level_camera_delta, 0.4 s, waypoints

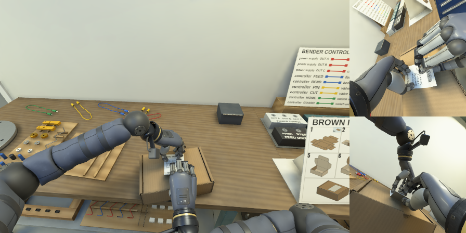R 0 467 310, -7 53 85, -1 -85 53, 21, tips 14 28 124, 21 64 126, 4 64 125, -12 64 122, -27 67 109. L -9 486 382, -2 100 4, -92 0 -39, 31, tips 14 -24 125, 20 -71 126, 4 -70 125, -12 -70 122, -27 -72 109. Base. Camera 1456, 0 61 79, 100 0 0

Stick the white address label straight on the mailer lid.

R499503501500500500496t502504500i500500500m500499500r500500500l500500500 L499493500500500500499t501500500i501501500m500500500l500500500 B500500500
